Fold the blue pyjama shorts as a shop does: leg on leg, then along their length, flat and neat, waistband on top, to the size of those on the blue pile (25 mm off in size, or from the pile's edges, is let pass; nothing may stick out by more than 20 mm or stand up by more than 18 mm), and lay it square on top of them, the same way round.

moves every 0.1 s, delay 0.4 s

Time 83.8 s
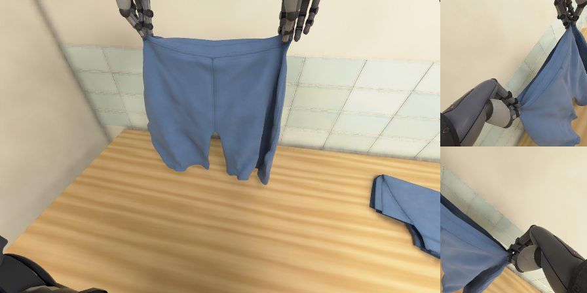C542 R534517360501599517510483598000t515539624i521551626m503548626r488547622l472549609e582513279 L453517375511598513437517424000t516463623i522450626m505454625r488453622l472451609e393505289 E517541

R516500516 L517499522501498499500
R524501524502502500500 L526500533502498499500
R529501529504502499500 L531501540503497499500
R529500527504502499500 L531501538503497498500
R526499523504502499500 L528500534504497498500
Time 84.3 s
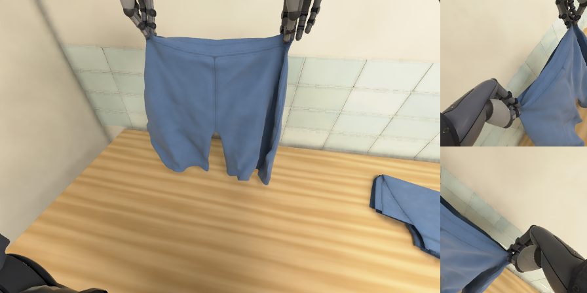C542 R536517362502598518510482598000t515539624i521551626m503548626r488547622l472549609e583514279 L456517378512598514438518424000t516463623i522450626m505454625r488453622l472451609e395505291 E517541

R523499519505503499500 L523499529504496498500
R521499516505503499500 L521499525504496497500
R519500513504502500500 L520499522504497497500e520511517
R517500511504502500500 L518500519504497498500e514521521
R514500510504502499500 L514501516504497498500e509525520
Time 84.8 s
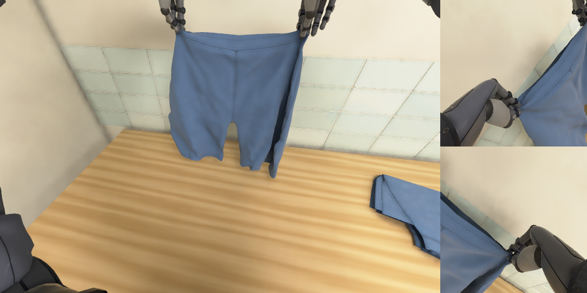C542 R550518376504597524514476596000t515539624i521551626m503548626r488547622l472549609e581516280 L471518398513597519442524422000t516463623i522450626m505454625r488453622l472451609e412502303 E517541

R510500507504502499500 L511500513504496498500e507525518
R507500504504503499500 L507500509504496498500e503517511
R506500502504503499500 L505500505504497498500
R503502499503501500500 L504501501503498498500
R501505497503500500500 L501505498
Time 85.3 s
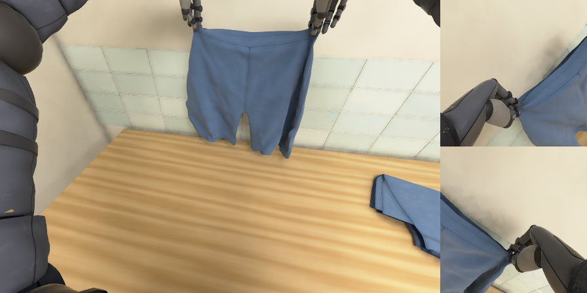C542 R560518384506595530517469593000t515539624i521551626m503548626r488547622l472549609e582517281 L481518409516595526449531420000t516463623i522450626m505453625r488453622l472451609e423510313 E517541

R499515493501499500500 L498515494
R496525489499497500500 L495526489500501500500
R495529486499496500500 L494529486499502500500
R495528484498497500500 L494527485499503501500
R495525483498497500500 L494525484499503501500e479501490
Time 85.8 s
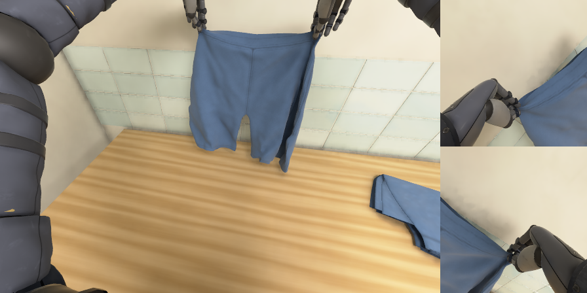C542 R562520384508593536519463591000t515539624i521551626m503548626r488547622l472549609e586520280 L484520411518593531453536420000t516463623i522450626m505453625r488453622l472451609e422515316 E517541

R495523483498497500500 L494524483498502501500e481498489
R494523483497497501500 L493522482498502501500
R494522482497497501500 L493522482498502501500
R493522482497497500500 L493521482498502502500e484501489
R493521481498497500500 L493521481498502502500e485499488
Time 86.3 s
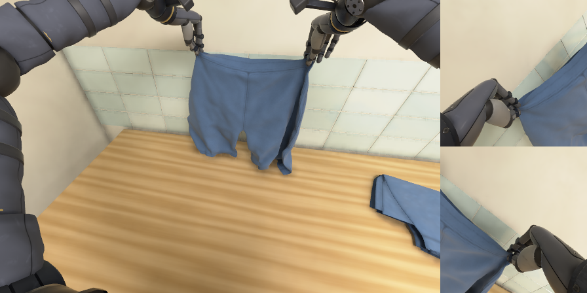C542 R559536376506594534514465593000t515539624i521551626m503548626r488547622l472549609e597527276 L481536404518594530450535421000t516463623i522450626m505453625r488453622l472451609e409519313 E517541

R494520479498496500500 L493520480498502501500
R494520479497496500500 L492520479497502501500
R493520479497497500500 L492520479
R492520479497497500500 L491521480498502502500
R492520479497497500500 L491520479498502502500
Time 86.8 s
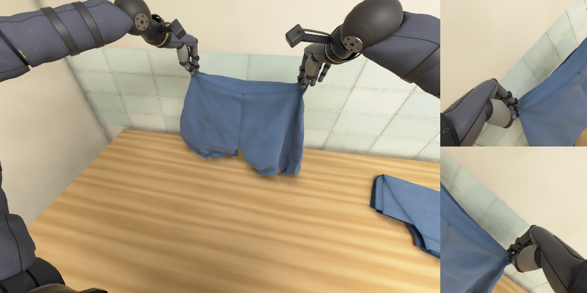C542 R555548366503595531509469595000t515539624i521551626m503548626r488547622l472549609e605533273 L477548393517595526446531422000t516463623i522450626m505453625r488453622l472451609e400520307 E517541

R492520478498497501500 L492519478498502501500
R492519477498497501500e509513494 L492519478498502501500
R493519478498497500500 L492519478498502502500
R492519478497497500500 L492520478498502502500
R492520478497497500500 L491520478498502502500
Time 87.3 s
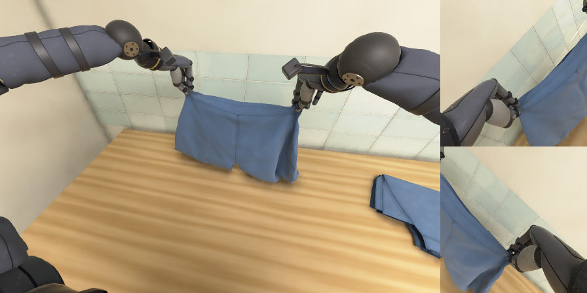C542 R551560355502596526503474596000t515539624i521551626m503548626r488547622l472549609e611537269 L473560382515596522443527423000t516463623i522450626m505454625r488453622l472451609e390524301 E517541

R492520478498497500500 L491519478498502501500
R492519477498497500500 L492519478498502501500
R492519477497497500500 L492519478498502502500
R493520478497497500500 L492519478498502502500
R493520479498497500500 L492519479498502501500
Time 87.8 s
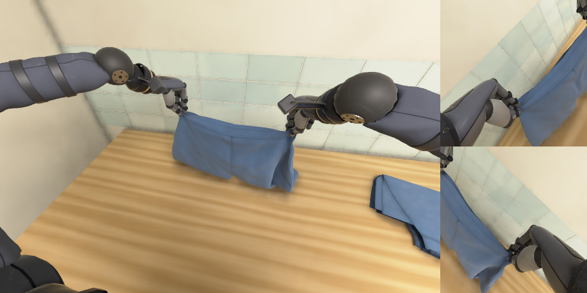C542 R546571342500597523497477597000t515539624i521551626m503548626r488547622l472549609e615544265 L468571369514597518439523424000t516463623i522450626m505454625r488453622l472451609e382530295 E517541

R492520479498496500500 L492520479498502501500
R492520479497496500500 L492521479498503502500
R493520480497496500500 L492521480498503502500
R493520480498495500500 L492520480498503502500
R493520479498495499500 L492520480498503502500
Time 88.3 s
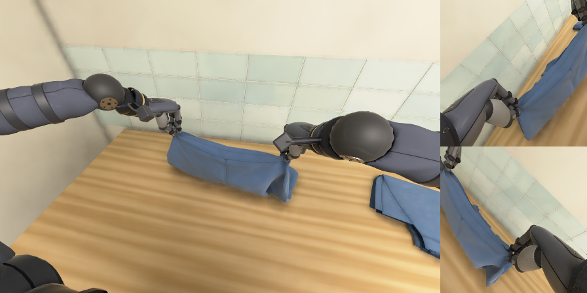C542 R541582330499598519492481598000t515539624i521551626m503548626r488547622l472549609e617548263 L463582357512598515436519426000t516463623i522450626m505454625r488453622l472451609e375538288 E517541

R493520479497495499500 L492520480498504501500
R492521480497494500500 L492520480498504501500
R492521480498494500500 L492521479498503502500
R493520479498495499500 L492521480498503502500
R493520479498495499500 L492521480498504502500
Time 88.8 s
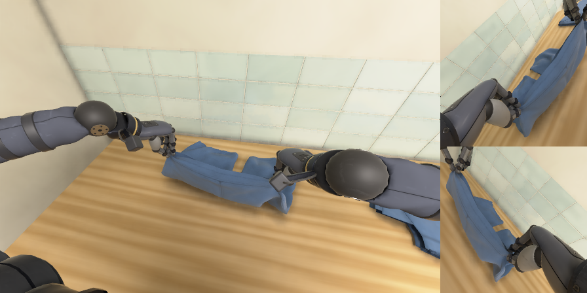C542 R537594318498599514483485597000t515539624i521551626m503548626r488547622l472549609e619554261 L459594346510599511431515429000t516463623i522450626m505454625r488453622l472451609e370547281 E517541

R493520480498494500500 L492520480498504502500
R494517484498495500500 L493516484499503502500e498519485
R496512489498497500500 L495511489499502501500e498514488
R498506494 L497505495e500505495
L499502499e500501499
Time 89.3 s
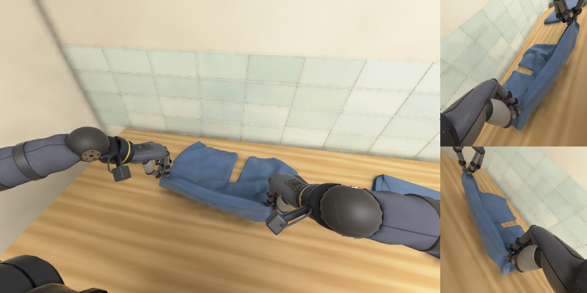C542 R533604308498599511474489596000t515539624i521552626m503548626r488547622l472549609e619560260 L455604335508599507427511433000t516463623i522449626m505454625r488453622l472451609e366557272 E517541

hold
hold
hold
E500504
Li496524488 E497523
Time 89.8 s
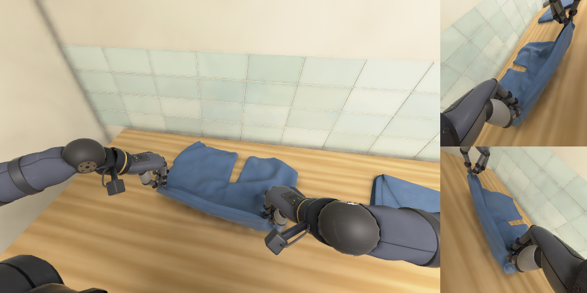C542 R530609303497600508469491595000t515539624i521552626m503548626r488547622l472549609e620563259 L453609330507600506424509435000t516463623i522449626m505454625r488453622l472451609e365563266 E517541

E493551
E490574
E490578
E492558
hold
hold
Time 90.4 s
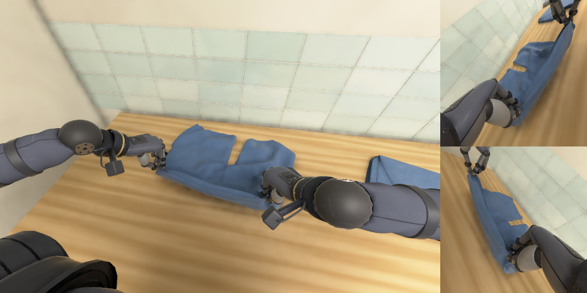C550 R529606305497600508467491594000t515539624i521552626m503548626r488547622l472549609e619560263 L451606331507600506426509434000t516463623i522449626m505454625r488453622l472451609e365560266 E516549

hold
hold
hold
hold
R499501496500499499500 L498501496500501501500
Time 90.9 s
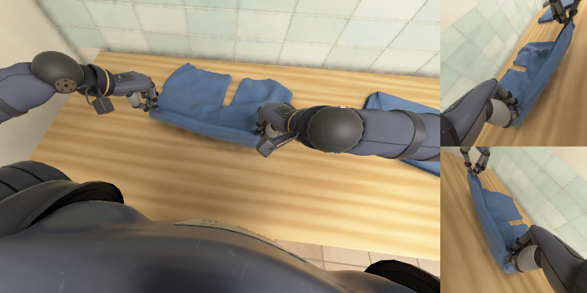C564 R526601311496600508464491593000t515539624i521552626m503548626r488547622l472549609e618555272 L447601334507600506428509431000t516463623i522449626m505454625r488453622l472451609e363555265 E514563

R498503490499499499500 L496503490
R496506484498498499500 L495506484499501502500
R495507481498497499500 L494507482498502502500
R497505488 L496505488
hold
R501500500
hold
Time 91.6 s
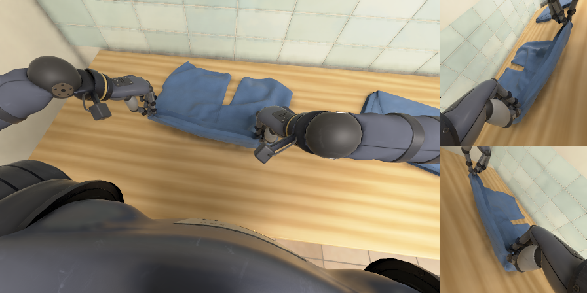C564 R525603307497600506462493592000t515539624i521552626m503548626r488547622l472549609e617556273 L446603329505600505427507432000t516463623i522449626m505454625r488453622l472451609e363558261 E514563

hold
R500500500e501497500 L498500501
Re500495500 Le500492500
Re500494498 L499500501e500487500
R501501500e500494497 Le500483501
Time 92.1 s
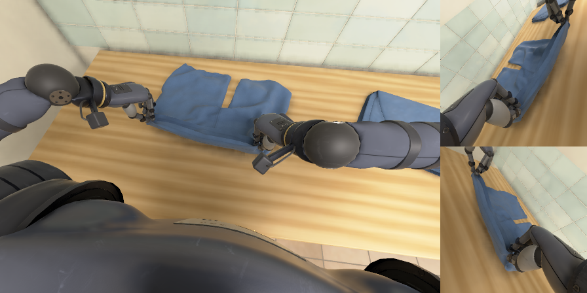C564 R524604303498600505461494592000t515539624i521552626m503548626r488547622l472549609e617557273 L445604326505600504426506433000t516463623i522449626m505454625r488453622l472451609e363561258 E514563

Re500494497 Le500481501
Re500495496 Le500481502
Re500494497 Le500482502
R501500501e500495497 L499500501e500486502
Re500496498 Le500490502
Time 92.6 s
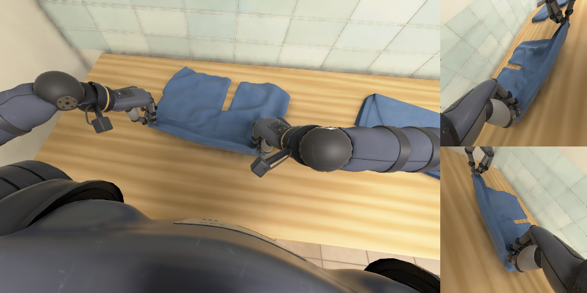C564 R524608303498600505461494592000t515539624i521552626m503548626r488547622l472549609e616559272 L445608326505600504426506433000t516463623i522449626m505454625r488453622l472451609e363560258 E514563

L499499501
hold
hold
hold
R498503491500499499500 L496504492500501501500e501509488
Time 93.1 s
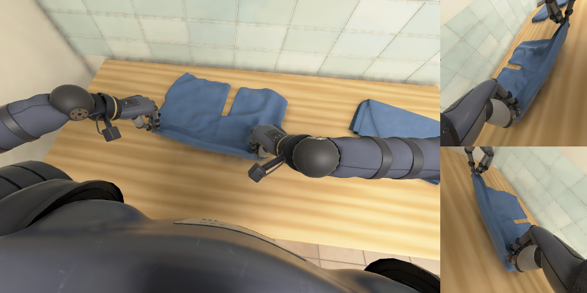C564 R524616304498600505461494592000t515539624i521552626m503548626r488547622l472549609e616564271 L445616326505600504426506433000t516463623i522449626m505454625r488453622l472451609e363560259 E514563

R496508482499498499500 L494509483499501502500e503521476
R494511479498497499500 L493511479499501502500e505525470
R494512480498497499500 L493511479499502502500e507521472
R495513481498497499500 L493512480498502503500e506515475
R495513484498497499500 L493512483498502503500e506513477
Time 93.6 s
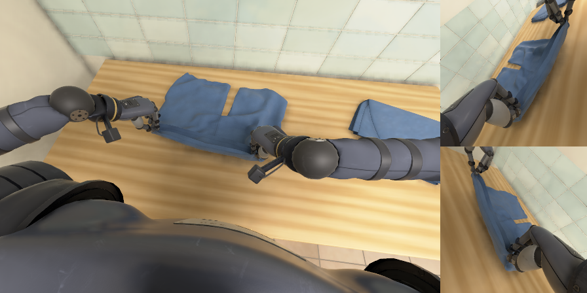C564 R524617302498600505460494592000t515539624i521552626m503548626r488547622l472549609e616565271 L445617324504600504426506433000t516463623i522449626m505454625r488453622l472451609e363561256 E514563

R497508490498498499500 L496507490e504508486
L498502497
hold
hold
L496506493499501501500e504508487
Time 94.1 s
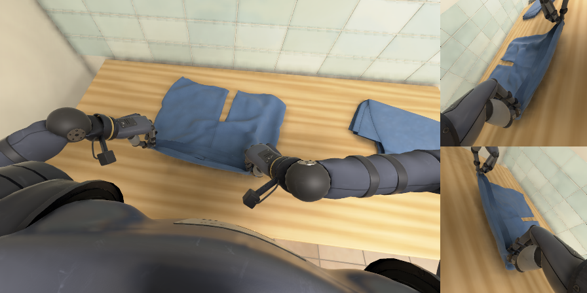C564 R521623292499600502456498590000t515539624i521552626m503548626r488547622l472549609e613571271 L442623314501600501424502435000t516463623i522449626m505454625r488453622l472451609e367572241 E514563

L494510485499502501500e509513476
L495507489e507508482
R501500500 L497502497e502502495
L498501501
hold
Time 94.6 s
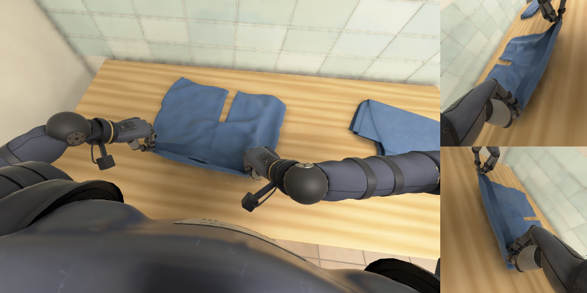C564 R520625290500600501455499589000t515539624i521552626m503548626r488547622l472549609e613572271 L441625311500600500423500436000t516463623i522449626m505454625r488453622l472451609e368575237 E514563

hold
hold
hold
hold
R501504499500498499500 L498503499500502501500e502502498
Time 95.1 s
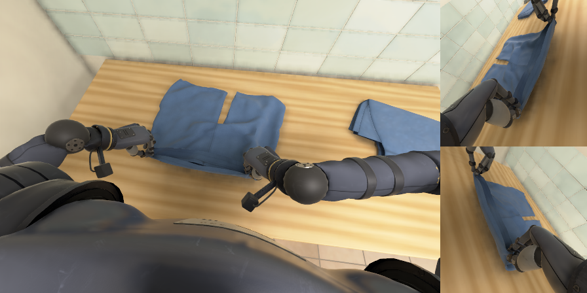C564 R520625290500600501455499589000t515539624i521552626m503548626r488547622l472549609e613572271 L440627308500600500422500437000t516463623i522449626m505454625r488453622l472451609e370577233 E514563

R500508497500495499500 L497506497500503501500e504506494
R500512495500493500500 L496510495500505500500e506508492
R500515493500491500500 L497512494500506500500e504504493
R500517493499490500500 L497513494500506500500e501499496
R499517493499490500500 L496515495500506501500
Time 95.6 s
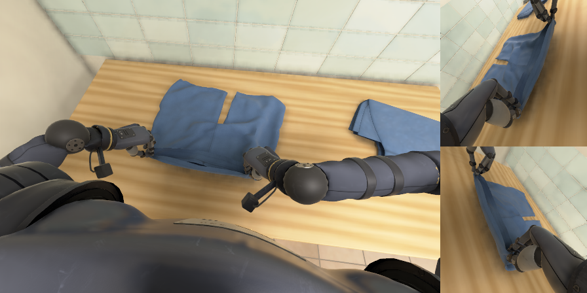C564 R520625290500600501454499589000t515539624i521552626m503548626r488547622l472549609e613572271 L440627308500600500422500437000t516463623i522449626m505454625r488453622l472451609e370578233 E514563

R499517493500491499500e503513487 L496515494500505501500
R499516493500493499500e503530473 L496514495500504500500
R499512494500496500500e501539463 L497511496
R500509495e499539459 L497508497500501501500
R499507497e492543454 L497507498
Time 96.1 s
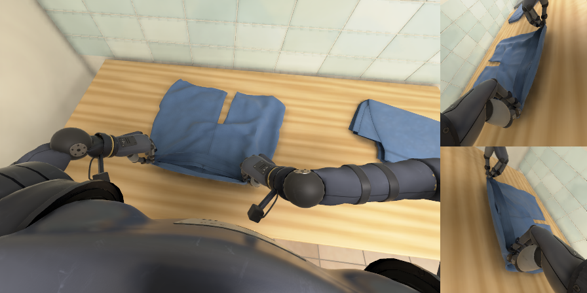C564 R519632287500600500441500581000t516539624i521552626m503548626r488547622l472549609e615573268 L439633305500600500416500445000t516463623i522449626m505454625r488453622l472451609e372579229 E514563

R498506498501500500500e484548445 L497507498
R501508497e477548437 L497507498
R502508497e467545434 L497507498
R504508498499500499500e462536439 L498507498
R504506498e475519463 L498505499
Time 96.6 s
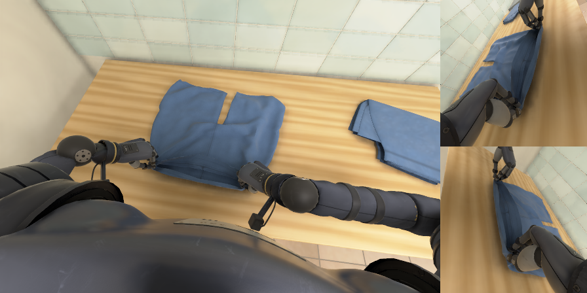C564 R518639284500600500435500576000t516539624i521552626m503548626r488547622l472549609e613593249 L438640302500600500414500450000t517462623i522449626m505454625r488453622l472451609e372579228 E514563

Re492506486
R503501501
hold
hold
hold
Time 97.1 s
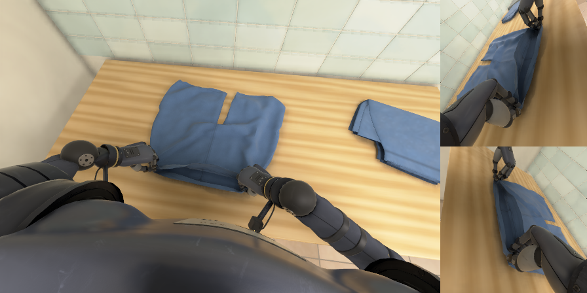C564 R518642283499600499435500576000t516539624i521552626m503548626r488547622l472549609e598613220 L438643301500600500414500450000t517462623i522449626m505454625r488453622l472451609e373580227 E514563

hold
hold
hold
hold
R503501501t504533483i497478489m502491494r500502500l500502500 L496500501t503470485i497522489m500508495r500498500l500499500
